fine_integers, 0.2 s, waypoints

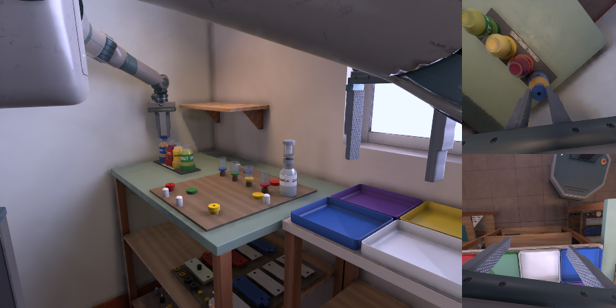R 541 -324 252, 0 0 -100, 0 100 0, 128. L 445 836 138, 0 0 -100, -92 40 0, 33. Base. Camera 133 -619 374, 41 88 -23, 90 -43 -3
54097,-32362,25225,6,-31397,3,12800,44529,83603,13828,-17223,26233,40,3298,0,0,0

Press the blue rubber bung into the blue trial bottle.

54106,-32351,25207,2,-31407,-13,12800,44487,83611,13846,-17240,26257,66,2704,-1,-4,-2
